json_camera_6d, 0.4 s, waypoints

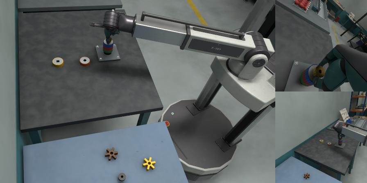R -153 -280 1337, -17 60 78, 11 -78 62, 12, tips 13 23 122, 16 67 123, 7 32 71, -8 29 66, -17 31 57. Base. Camera 1015, 15 -60 -78
{"arm": {"position": [-0.153, -0.280, 1.337], "rotation": [-0.980, -0.188, -0.068, 0.106, -0.778, 0.619], "gripper": 0.012, "thumb": [0.013, 0.023, 0.122], "index": [0.016, 0.067, 0.123], "middle": [0.007, 0.032, 0.071], "ring": [-0.008, 0.029, 0.066], "little": [-0.017, 0.031, 0.057]}, "base": [0.000, 0.000, 0.000]}

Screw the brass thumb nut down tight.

{"arm": {"position": [-0.154, -0.280, 1.337], "rotation": [-0.831, 0.349, -0.433, -0.534, -0.718, 0.446], "gripper": 0.013, "thumb": [0.013, 0.022, 0.122], "index": [0.016, 0.068, 0.123], "middle": [0.007, 0.032, 0.072], "ring": [-0.008, 0.029, 0.066], "little": [-0.016, 0.031, 0.058]}, "base": [0.000, 0.000, 0.000]}
